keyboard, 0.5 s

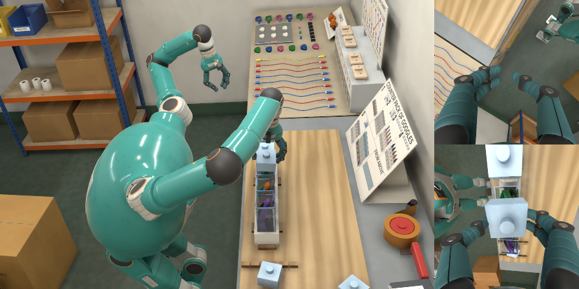R 58 965 1183, -10 99 10, 99 10 -7, 57, tips 0 -36 145, 12 38 146, -12 38 147. L -92 952 1641, 18 98 -1, -89 16 -42, 16, tips 0 17 145, 12 -16 146, -12 -16 147. Base. Camera 1220, -6 60 79, 99 11 0

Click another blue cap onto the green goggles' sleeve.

R> f4 w13 k1 x15 L> x1
